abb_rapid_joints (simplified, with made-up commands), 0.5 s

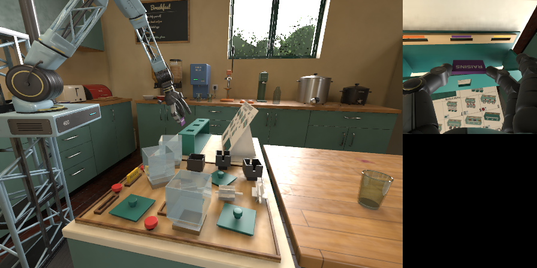R joints -14 32 29 119 -66 26 24, 601 365 164, 36 8 -93, 27 95 18, 63, tips 0 -45 176, 30 95 176, 0 41 177, -30 95 176. Torso joints 495. Base. Camera 651 -779 394, 7 96 -28, 100 -7 1
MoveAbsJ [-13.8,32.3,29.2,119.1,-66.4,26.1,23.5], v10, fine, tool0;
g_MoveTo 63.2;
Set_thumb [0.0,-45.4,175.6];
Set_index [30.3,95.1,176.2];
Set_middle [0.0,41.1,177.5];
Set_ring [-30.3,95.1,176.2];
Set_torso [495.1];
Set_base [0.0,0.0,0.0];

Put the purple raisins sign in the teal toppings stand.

MoveAbsJ [-21.6,39.1,19.7,119.6,-85.7,20.4,43.7], v200, fine, tool0;
g_MoveTo 48.6;
Set_thumb [0.0,-17.1,168.9];
Set_index [30.3,94.9,176.3];
Set_middle [0.0,-0.5,163.6];
Set_ring [-30.3,94.9,176.3];
